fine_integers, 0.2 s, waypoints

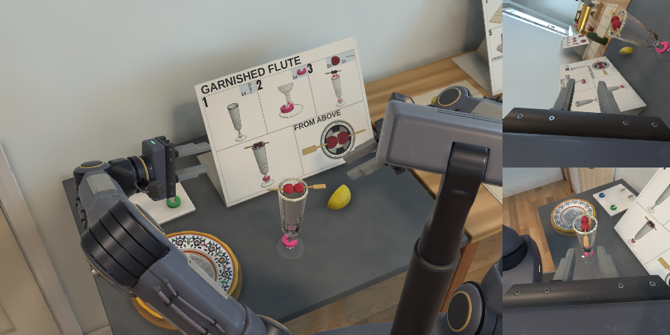R 391 -47 256, 8 81 -58, 100 -10 0, 34. L 452 240 270, 37 -90 -23, -33 11 -94, 36. Base. Camera -421 273 1150, 68 -10 -72, -17 -99 -2
39108,-4710,25561,-17396,-15764,-8962,3372,45238,23967,26985,-7753,22823,-18971,3585,0,0,0

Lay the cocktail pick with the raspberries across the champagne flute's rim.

38971,-5987,26703,-17376,-15782,-8949,3372,45244,23978,26985,-7749,22835,-18960,3585,1,-1,-3
